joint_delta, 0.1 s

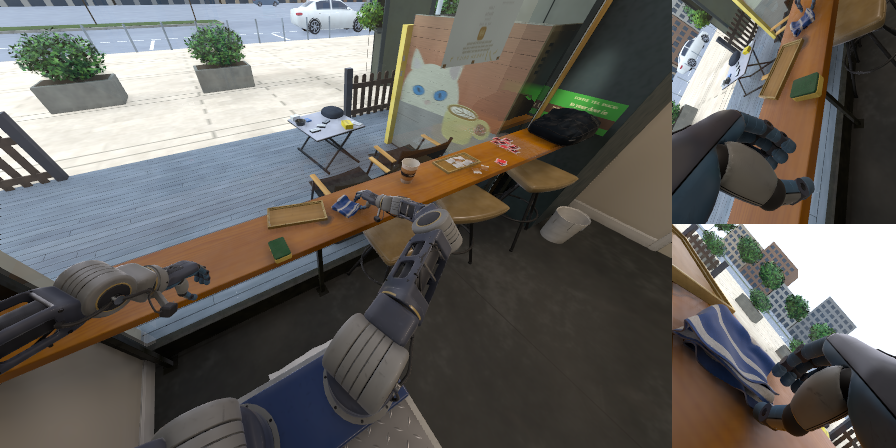R joints 69 84 48 60 42 38 -119, 788 -517 25, 54 18 -82, 78 26 57, 30, tips 12 18 104, 18 60 106, 4 60 105, -10 61 102. L joints 89 53 101 140 116 -32 -169, 540 132 197, 0 0 -100, -75 67 0, 28, tips 12 -19 104, 18 -60 105, 3 -59 105, -10 -60 102. Torso joints 620. Head -28 46. Camera 133 -39 713, 61 -33 -72, -48 -88 0

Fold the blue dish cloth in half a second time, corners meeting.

R495502499494500500503499i500500500m500500500r500500500 L500500500500500500500501t500500500m500499500
